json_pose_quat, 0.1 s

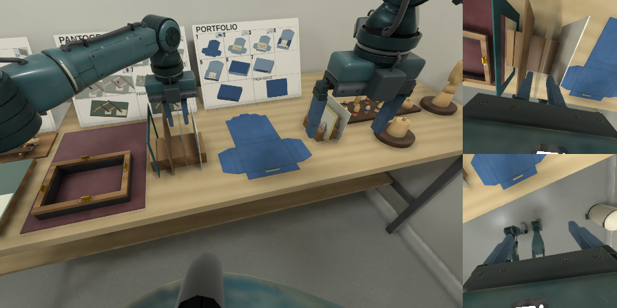R 392 -234 256, 0 0 -100, 0 -100 0, 110. L 602 83 143, 0 0 -100, 15 -99 0, 28. Base. Camera 111 -8 489, 71 -7 -70, -10 -99 0
{"right": {"position": [0.392, -0.234, 0.256], "rotation": [0.000, -1.000, 0.000, 0.000], "gripper": 0.110}, "left": {"position": [0.602, 0.083, 0.143], "rotation": [0.001, -0.997, -0.073, 0.000], "gripper": 0.028}, "base": [0.000, 0.000, 0.000]}

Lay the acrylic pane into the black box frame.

{"left": {"position": [0.601, 0.083, 0.138]}}
